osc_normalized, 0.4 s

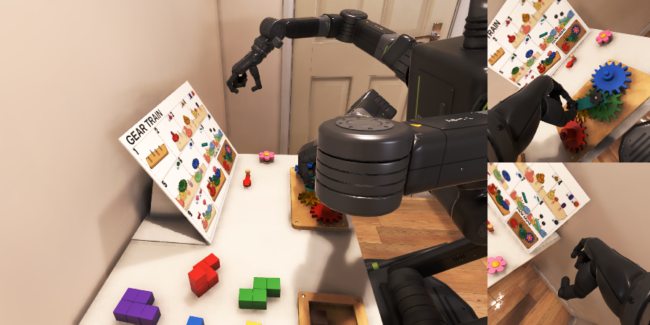R 557 -340 943, 0 1 -100, 94 33 0, 29, tips 16 17 107, 16 77 108, 6 44 74, -10 40 66, -21 39 60. L 357 23 826, -1 1 -100, -96 28 1, 7, tips 16 -32 124, 15 -65 125, 7 -44 69, -10 -40 61, -21 -39 56. Base. Camera 460 637 1235, 10 -86 -50, -99 -9 -4

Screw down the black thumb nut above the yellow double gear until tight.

[0.000, 0.000, 0.000, 0.000, 0.000, 0.000, 0.40, 0.000, 0.000, 0.000, 0.000, 0.000, 0.000, 0.000, 0.000, 0.000, 0.000, 0.000, 0.000, 0.000, 0.000, 0.000, 0.005, -0.002, 0.000, -0.008, 0.000, -0.678, 1.00, 0.000, 0.000, 0.000, 0.000, 0.000, 0.000, 0.001, -0.001, -0.027, 0.001, -0.005, -0.024, -0.007, -0.007, -0.018, 0.000, 0.000, 0.000]
